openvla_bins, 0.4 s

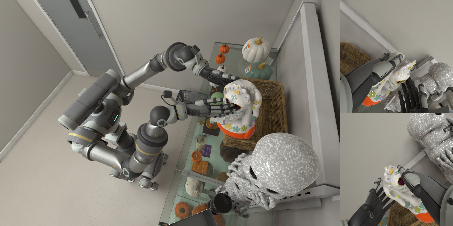R 152 -68 585, 64 -67 37, 76 47 -45, 24, tips 46 87 62, 20 117 85, 5 130 84, -13 122 82, -33 102 72. L 177 -68 572, 6 91 -41, -100 3 -8, 43, tips 58 -73 73, 29 -125 74, 4 -133 80, -21 -126 76, -42 -104 69. Camera 799, -11 -53 -84

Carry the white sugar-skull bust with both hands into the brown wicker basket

181 113 139 122 122 113 28 128 128 128 129 130 126 128 128 128 127 128 127 128 128 128 184 112 138 123 124 112 86 128 128 128 128 129 130 128 128 128 129 130 129 128 128 128
